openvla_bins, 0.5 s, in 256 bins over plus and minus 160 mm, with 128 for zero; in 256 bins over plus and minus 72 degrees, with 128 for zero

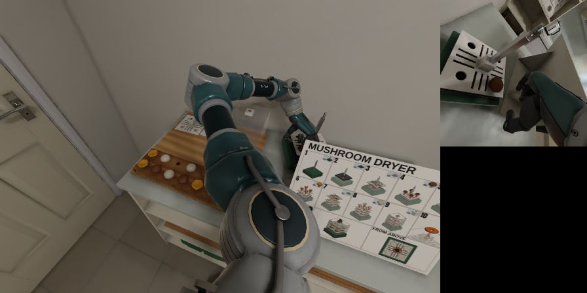R 307 -3 678, -12 84 54, 88 34 -33, 30, tips 16 16 107, 16 78 107, 6 44 74, -10 41 65, -21 40 59. Base. Head -68 45. Camera 614, 0 -70 -71

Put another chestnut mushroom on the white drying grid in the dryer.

45 143 112 128 110 110 81 128 128 128 128 128 128 128 128 128 128 128 129 129 127 129 128 128 128 128 128
